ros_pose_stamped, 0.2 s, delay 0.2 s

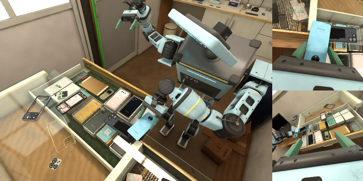R 235 -517 399, 86 13 -50, 1 -97 -24, 110. L 566 -101 163, 58 -8 -81, -13 -99 0, 71. Camera 903 74 793, -55 -40 -73, -61 79 3
right_pose: {position: {x: 0.2353, y: -0.5175, z: 0.3985}, orientation: {x: -0.863, y: 0.057, z: -0.490, w: 0.107}}
right_gripper: {position: 0.1100}
left_pose: {position: {x: 0.5660, y: -0.1015, z: 0.1630}, orientation: {x: 0.950, y: -0.060, z: 0.304, w: 0.022}}
left_gripper: {position: 0.0712}

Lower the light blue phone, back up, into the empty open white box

right_pose: {position: {x: 0.2351, y: -0.5174, z: 0.3986}, orientation: {x: -0.863, y: 0.057, z: -0.490, w: 0.107}}
left_pose: {position: {x: 0.4857, y: -0.1450, z: 0.1454}, orientation: {x: 0.955, y: -0.004, z: 0.297, w: 0.004}}
left_gripper: {position: 0.0610}
